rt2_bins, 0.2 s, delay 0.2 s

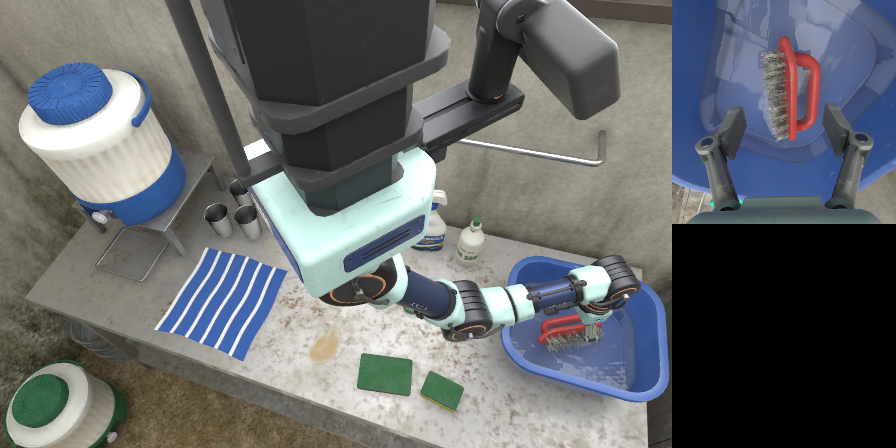R 483 -174 160, 1 -1 -100, 35 93 0, 77. Base. Camera -135 -294 1206, 22 54 -81, 87 -49 -9

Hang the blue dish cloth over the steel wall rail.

0 100 151 128 130 129 138 66 128 128 128
